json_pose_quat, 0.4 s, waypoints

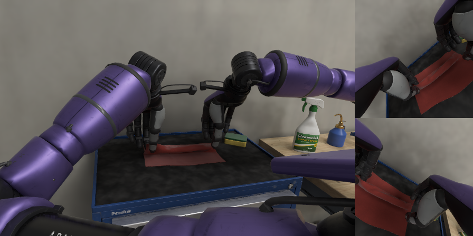R 802 137 57, 0 2 -100, 99 -12 0, 54, tips 26 41 217, 36 122 219, 7 122 219, -22 123 212, -48 126 191. L 804 381 47, -1 -2 -100, -99 12 0, 0, tips 26 -71 218, 37 -94 221, 7 -90 218, -22 -90 213, -49 -94 191. Camera 12 541 431, 90 -29 -32, -29 -96 5
{"right": {"position": [0.802, 0.137, 0.057], "rotation": [0.005, -0.749, -0.662, -0.007], "gripper": 0.054, "thumb": [0.026, 0.041, 0.217], "index": [0.036, 0.122, 0.219], "middle": [0.007, 0.122, 0.219], "ring": [-0.022, 0.123, 0.212], "little": [-0.048, 0.126, 0.191]}, "left": {"position": [0.804, 0.381, 0.047], "rotation": [0.008, 0.664, -0.748, 0.005], "gripper": 0.000, "thumb": [0.026, -0.071, 0.218], "index": [0.037, -0.094, 0.221], "middle": [0.007, -0.090, 0.218], "ring": [-0.022, -0.090, 0.213], "little": [-0.049, -0.094, 0.191]}}

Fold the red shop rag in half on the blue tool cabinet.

{"right": {"gripper": 0.055, "thumb": [0.027, 0.041, 0.217]}, "left": {"position": [0.804, 0.381, 0.048], "gripper": 0.065, "thumb": [0.026, -0.034, 0.218], "index": [0.037, -0.128, 0.220], "middle": [0.007, -0.124, 0.219], "ring": [-0.022, -0.130, 0.213], "little": [-0.048, -0.131, 0.191]}}
